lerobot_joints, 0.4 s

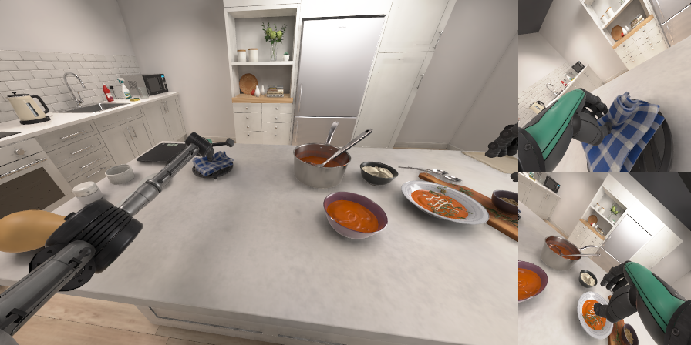R joints 116 104 -81 122 -90 54 -168, 466 -393 250, 42 8 -91, 90 14 42, 35, tips 15 22 125, 21 72 126, 4 73 125, -12 73 122, -28 74 109. L joints 74 22 -43 46 10 -50 44, 802 314 51, 36 14 -92, -86 -33 -39, 13, tips 16 -38 122, 21 -65 126, 4 -66 126, -13 -62 122, -29 -65 110. Torso joints 240. Camera 150 11 404, 84 11 -53, 12 -99 -2
{"right_j1.pos": 116.1, "right_j2.pos": 103.8, "right_j3.pos": -81.5, "right_j4.pos": 121.7, "right_j5.pos": -90.4, "right_j6.pos": 53.9, "right_j7.pos": -167.7, "right_grip.pos": 37, "right_thumb_x.pos": 14.9, "right_thumb_y.pos": 21.8, "right_thumb_z.pos": 124.7, "right_index_x.pos": 20.6, "right_index_y.pos": 71.7, "right_index_z.pos": 125.5, "right_middle_x.pos": 3.9, "right_middle_y.pos": 72.6, "right_middle_z.pos": 125.1, "right_ring_x.pos": -12.4, "right_ring_y.pos": 72.5, "right_ring_z.pos": 121.7, "right_little_x.pos": -27.8, "right_little_y.pos": 74.4, "right_little_z.pos": 109.4, "left_j1.pos": 74.0, "left_j2.pos": 21.8, "left_j3.pos": -42.8, "left_j4.pos": 46.2, "left_j5.pos": 10.5, "left_j6.pos": -50.0, "left_j7.pos": 43.6, "left_grip.pos": 13, "left_thumb_x.pos": 15.6, "left_thumb_y.pos": -37.8, "left_thumb_z.pos": 122.1, "left_index_x.pos": 21.2, "left_index_y.pos": -65.3, "left_index_z.pos": 125.7, "left_middle_x.pos": 3.6, "left_middle_y.pos": -66.0, "left_middle_z.pos": 125.6, "left_ring_x.pos": -12.7, "left_ring_y.pos": -62.3, "left_ring_z.pos": 122.1, "left_little_x.pos": -28.5, "left_little_y.pos": -64.7, "left_little_z.pos": 110.0, "t1.pos": 240.4}

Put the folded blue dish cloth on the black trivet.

{"right_j1.pos": 116.1, "right_j2.pos": 103.7, "right_j3.pos": -81.5, "right_j4.pos": 121.7, "right_j5.pos": -90.5, "right_j6.pos": 53.9, "right_j7.pos": -167.7, "right_grip.pos": 37, "right_thumb_x.pos": 15.0, "right_thumb_y.pos": 21.8, "right_thumb_z.pos": 124.7, "right_index_x.pos": 20.5, "right_index_y.pos": 71.7, "right_index_z.pos": 125.5, "right_middle_x.pos": 4.0, "right_middle_y.pos": 72.6, "right_middle_z.pos": 125.0, "right_ring_x.pos": -12.4, "right_ring_y.pos": 72.6, "right_ring_z.pos": 121.7, "right_little_x.pos": -27.8, "right_little_y.pos": 74.6, "right_little_z.pos": 109.4, "left_j1.pos": 74.2, "left_j2.pos": 21.8, "left_j3.pos": -42.7, "left_j4.pos": 46.3, "left_j5.pos": 10.6, "left_j6.pos": -50.2, "left_j7.pos": 43.4, "left_grip.pos": 50, "left_thumb_x.pos": 15.2, "left_thumb_y.pos": -11.7, "left_thumb_z.pos": 124.0, "left_index_x.pos": 20.9, "left_index_y.pos": -75.0, "left_index_z.pos": 125.2, "left_middle_x.pos": 4.0, "left_middle_y.pos": -74.4, "left_middle_z.pos": 125.3, "left_ring_x.pos": -12.7, "left_ring_y.pos": -75.6, "left_ring_z.pos": 121.7, "left_little_x.pos": -27.9, "left_little_y.pos": -77.2, "left_little_z.pos": 108.9, "t1.pos": 240.4}
